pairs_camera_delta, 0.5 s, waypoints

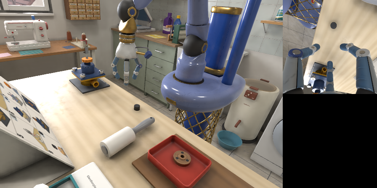R -63 -67 708, -7 87 48, -83 22 -52, 62, tips 0 -39 147, 34 19 147, -34 20 147. Base. Camera 410, 6 -88 -48

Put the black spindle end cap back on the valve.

position x=+46 y=+69 z=-9 rotation rx=-0.5 ry=+0.1 rz=-0.2 grip=-1 index index_x=+1 index_y=+1 index_z=+0 middle middle_x=+0 middle_y=+0 middle_z=+0 | base forward=+0 left=+0 turn_left=+0.0
